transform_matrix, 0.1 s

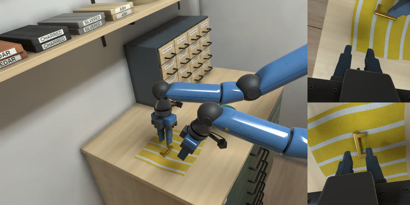R 722 -341 971, 8 7 -99, 68 -73 0, 27. L 675 -208 1004, 35 -31 -88, -66 -75 0, 28. Camera 790 439 1633, -5 -85 -52, -98 15 -15
right matrix: 0.727 0.683 0.077 0.722 0.679 -0.731 0.071 -0.341 0.105 0.001 -0.995 0.971; gripper: 0.027
left matrix: 0.666 -0.657 0.353 0.675 -0.579 -0.754 -0.309 -0.208 0.469 0.001 -0.883 1.004; gripper: 0.028

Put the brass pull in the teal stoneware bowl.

right matrix: 0.724 0.686 0.076 0.723 0.682 -0.728 0.071 -0.341 0.104 0.001 -0.995 0.959
left matrix: 0.666 -0.657 0.353 0.675 -0.579 -0.754 -0.309 -0.207 0.469 0.001 -0.883 1.004
